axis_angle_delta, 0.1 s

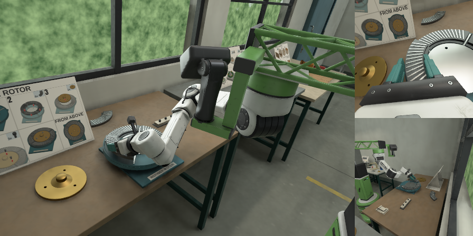R 811 47 97, 81 -25 -53, -29 -96 0, 51. Base. Camera 309 698 700, 32 -81 -49, -89 -43 13

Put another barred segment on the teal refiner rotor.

position: -0.1 0.3 -0.6; rotation: -0.22 -0.31 0.92 0.3; gripper: 3.8
base: 0.0 0.0 0.0
